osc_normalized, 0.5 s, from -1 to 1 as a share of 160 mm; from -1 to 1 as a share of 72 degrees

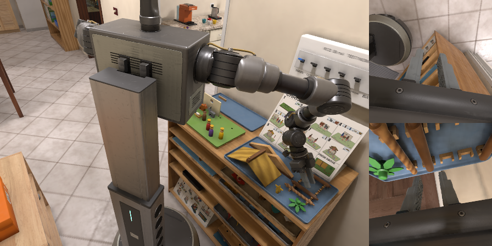R 230 -665 75, -29 -57 -77, 89 -45 0, 28. L 421 380 134, 1 0 -100, 100 -4 1, 25. Base. Camera -609 -432 862, 73 33 -59, 43 -90 4

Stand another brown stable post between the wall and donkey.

[-0.006, 0.005, -0.136, -0.001, -0.001, -0.007, 0.48, 0.000, 0.000, 0.000, 0.000, 0.000, 0.000, 0.55, 0.000, 0.000, 0.000]
